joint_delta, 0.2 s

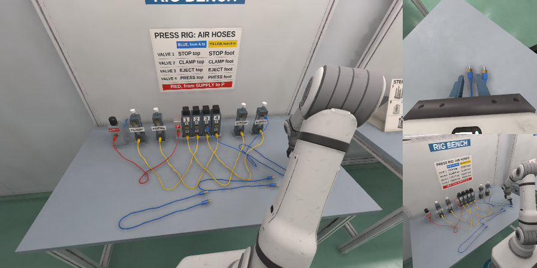R joints 33 29 109 -32 51 123, 415 -341 838, -29 -30 -91, -72 70 0, 28. Torso joints 390. Base. Head -6 40. Camera 8 141 1431, 76 -8 -64, -10 -99 0

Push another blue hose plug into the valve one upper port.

R503511503493488507500 B500500500 E500500
